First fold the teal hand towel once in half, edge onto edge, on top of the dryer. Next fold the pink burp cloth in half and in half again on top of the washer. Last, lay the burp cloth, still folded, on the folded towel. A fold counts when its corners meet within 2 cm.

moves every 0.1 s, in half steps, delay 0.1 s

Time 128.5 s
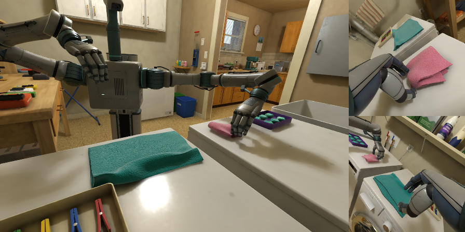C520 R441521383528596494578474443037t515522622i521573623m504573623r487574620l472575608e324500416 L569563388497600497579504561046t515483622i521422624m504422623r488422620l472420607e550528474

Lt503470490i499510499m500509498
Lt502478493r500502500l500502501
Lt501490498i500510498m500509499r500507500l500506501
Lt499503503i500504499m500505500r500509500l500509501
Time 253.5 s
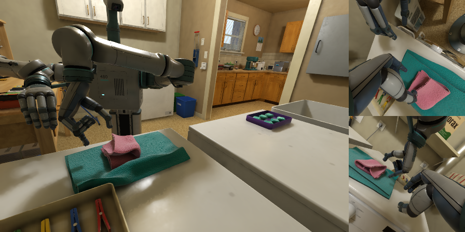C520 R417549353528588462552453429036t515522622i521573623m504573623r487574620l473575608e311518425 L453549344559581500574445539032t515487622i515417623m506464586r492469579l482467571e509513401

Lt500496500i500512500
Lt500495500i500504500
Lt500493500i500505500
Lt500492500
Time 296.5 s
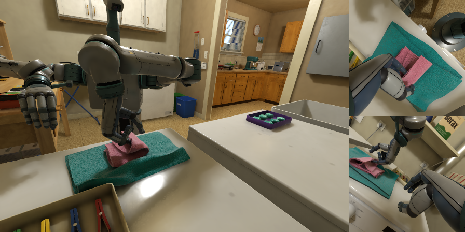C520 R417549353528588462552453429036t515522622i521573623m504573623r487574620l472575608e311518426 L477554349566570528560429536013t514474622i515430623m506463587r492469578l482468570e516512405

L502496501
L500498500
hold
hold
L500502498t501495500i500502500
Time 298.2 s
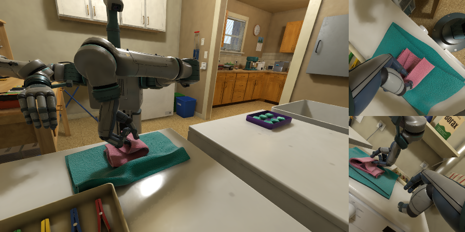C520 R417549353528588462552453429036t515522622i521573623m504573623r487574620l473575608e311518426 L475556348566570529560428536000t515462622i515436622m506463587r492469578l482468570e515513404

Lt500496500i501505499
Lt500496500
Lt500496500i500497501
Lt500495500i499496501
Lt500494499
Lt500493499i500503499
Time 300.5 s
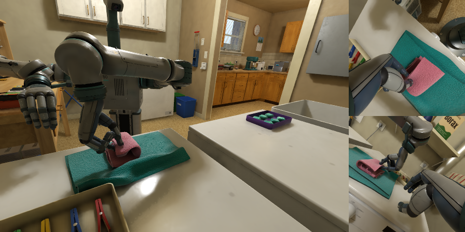C520 R417549353528588462552453429036t515522622i521573623m504573623r487574620l473575608e311518425 L467555340562574526563434540000t516458623i516439622m506463588r492469578l482468570e507515400

L489502490t499499499i500503499
Li501504499
L500500498i500502500
Lt499500500i499497501
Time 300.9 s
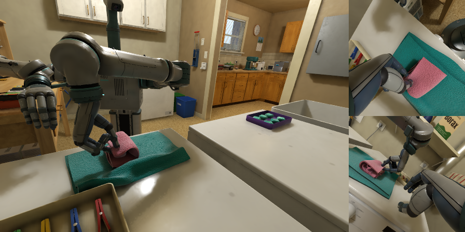C520 R417549353528588462552453429036t515522622i521573623m504573623r487574620l473575608e311518425 L465556338560576525565436541000t516459622i516439622m506463587r492469578l482468570e505515399

hold
Li500503500
hold
Rt513487500i500512500m500492501r500489500l499490501 Li501505499
Rt516482499i500517499m500487497r500485497l500485500 Li501505499
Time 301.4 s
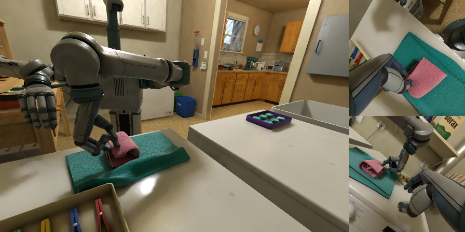C520 R417549353528588463552453429036t515522622i521573623m504573623r487574620l472575608e311518426 L465556338560576525565436541000t516460623i516438622m506463587r492469578l482468570e505515399

Rt515481500i500517499m500484494r500484496l500485500
Rt512484498i501517497m501484493r501484494l503486498
Rt509484498i502516496m501485492r501485493l505487497 Li500503499
Rt508486497i502513496m500486491r502486492l505487496 Li500504499
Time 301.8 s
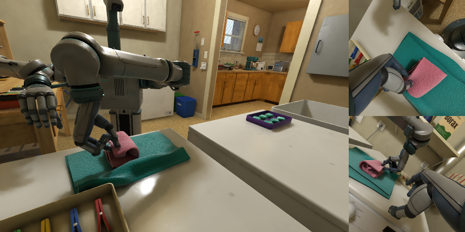C520 R417549353528588462552453429056t531504622i521590622m504559619r487558617l472560608e311518426 L465556338560576525565436541000t516460623i517442621m506463587r492469578l482468570e505515399

Rt505487496i501514495m500487490r502487491l504489496
Rt504490496i501514494m500488489r502487490l503492496 Li500502500
Rt504494497i501513494m500489489r502488490l503495497 Li500504499
Rt504497498i501509495m501490488r502489489l502497497 Li501504499
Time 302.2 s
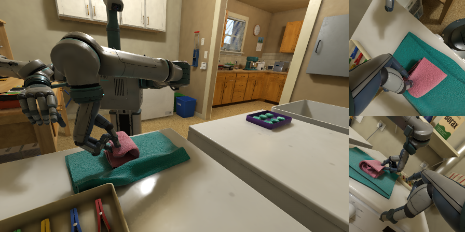C520 R417549353528588462552453429076t541485618i523611616m505539606r490538606l478544603e311518426 L465556338560576525565436541000t516461623i517444621m506463587r492469578l482468570e505515399

Rt504499499i501507495m500491488r501490488l502497497
Rt506500498i500507495m500494490r501493490l502497497 Li501504499
Rt507500498i500507495m500497492r500496492l503496496
Rt507500498i500506495m500499494r500498494l503496496 Li500504499
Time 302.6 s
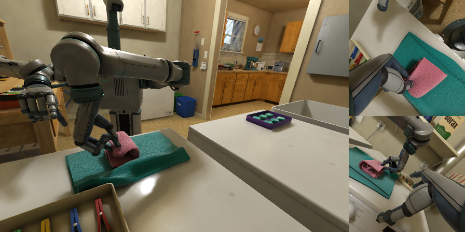C520 R417549353528588462552453429078t545482616i524621610m505528594r492526593l479540600e311518426 L465556338560576525565436541000t516461623i517444621m506463587r492469578l482468570e505515399

Rt507500498i501506495m500500495r500499494l502496496e503480503 Li500501500
Rt507500498i501506495m500500495r500500495l502497496e505464505 Lt500491496i501506498m500501499
R502498500t507500497m500501494r500500495l502497496e504458507 Lt501484494i502513496m501502496r500501497l501500497
Rt508501497m500501495r500500495l502498496e508458506 Lt502479491i503518493r500501496l502501496
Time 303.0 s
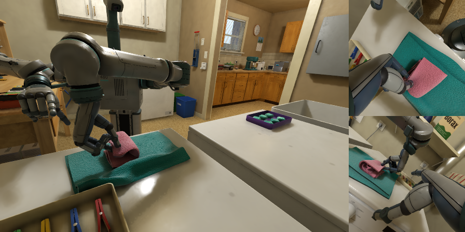C520 R417549353528588462552453429081t556483613i525630603m505527585r492523584l481535595e312514426 L465556338560576525565436541000t516461623i517445621m506463587r492469578l482468570e505515399

Rt509501496m500501495r500500495l502498496e510458508 Li503518493m501502496r500501496
Rt509501496m500501495r500501495l501498496e512456507 Lm500502496r500501496l502500496
R500500502t509501496m500501495r500501495l501498496e515452509 Lm500502496r500501496l502500496
Rt509501495m500501496r500501495l501498496e517450510 Lm500502496r500501496
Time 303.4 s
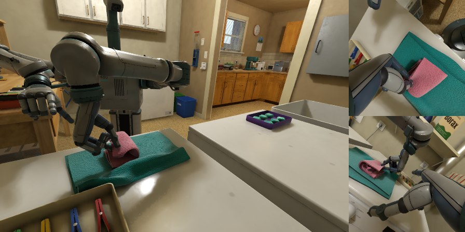C520 R417549353528588462552453429081t566484609i525632601m505528578r492523577l482532590e314505428 L465556338560576525565436541000t517460623i518446621m506464585r492470574l483469566e505515399

Rt509502495r500501495l502498495e521450511 Lm500502496r500501496l500501496
R502500500t510502494r500502495l502498495e523450511 Lm500502496r500501496l500501496
Rt509502493r500502496l502498495e525450510 Lm500502496r500501496
Rt509502493l501499495e525454510 Lm501501496r500501496l500500497
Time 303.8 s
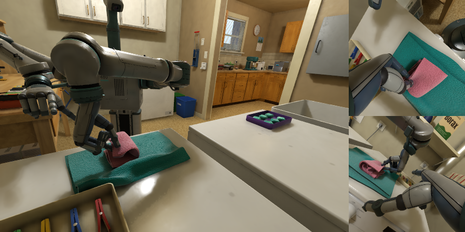C520 R417549353528588462552453429080t578486603i525632601m505529574r492525570l483530585e318495430 L465556338560576525565436541000t517460623i518446621m506466582r492472569l483469560e505516399

Rt509502493l501499496e525456510 Lm501501496r500500496
Rt508502494l501499496e527460510 Lm501501496
R500500500500498500500t507502495l501499495e527462510 Lm500501496
Rt507503494e529464509 Lm500501496r499499498
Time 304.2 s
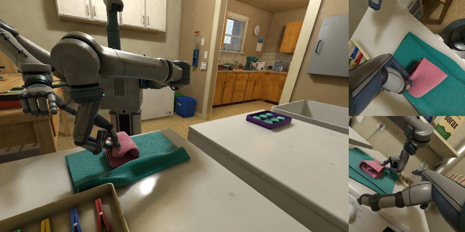C520 R417549353528588462552453429077t589488594i525632601m505529574r492526568l483529580e324485432 L465556338560576525565436541000t517460623i518446621m507466580r492472565l483469557e505515399

Rt507503493l501500495e529468509 Lm500501496
Rt508504492l501500495e529470509 Lm500501496
R502500501t508503491l501500495e527472508 Lm500501496r500499498
Rt507504491l501500495e526474506 Lm500501496
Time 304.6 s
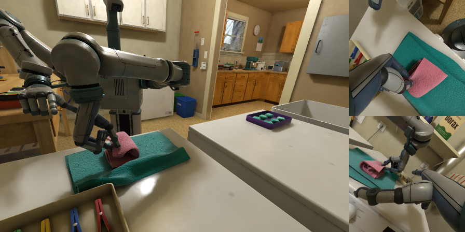C520 R417549353529588462553453429073t598492586i525632601m505529574r492526567l483528575e330478434 L465556338560576525565436541000t517460623i518446621m507467576r492472565l483469557e505515399

R501504498503490505500t507504491l501500495 Lm501501496
R501506496507478513500t507504491l501500495 Lm501500496
R500506494510474516500t506504491l501501495
R500508494510472516500t505504491l502501495 Lm500500498
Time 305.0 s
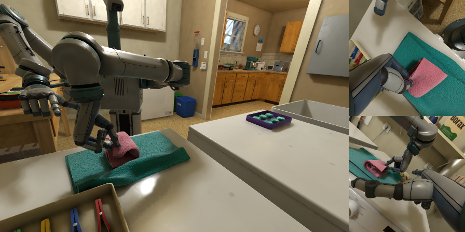C520 R417550353527590467560457433069t607497575i525632601m505529574r492526567l482528570e333475434 L465556338560576525565436541000t517460623i518446621m507468572r492471564l483469557e505515399

R503508495510470516500t505505489l501501495
R501506496510470516500t505504490
R500506494510470516500t504504491
R502508493510472516500t504504492
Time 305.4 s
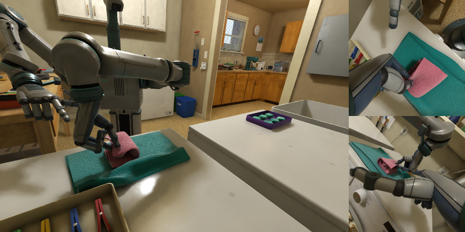C520 R417552352522595479578470445063t614503562i525632601m505529574r492526567l481529565e335475430 L465556338560576525565436541000t517460623i518446621m507467571r492471564l483469557e505515399

R503508495508472516500t504505490e513512468
R503508495508470516500t504506488
R501508496510472516500t504507486
R503508495510470516500t503507487
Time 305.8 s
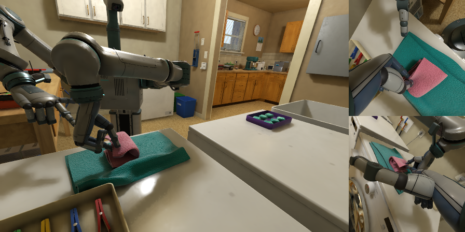C520 R418554351513599490591484462057t619508550i525632601m505529574r492526568l482529564e338478424 L465556338560576525565436541000t517460623i518446621m507467571r492471564l483469557e505515399

R505508495510470516500
R505508495510472516500
R501506498507482511500t500500499
hold
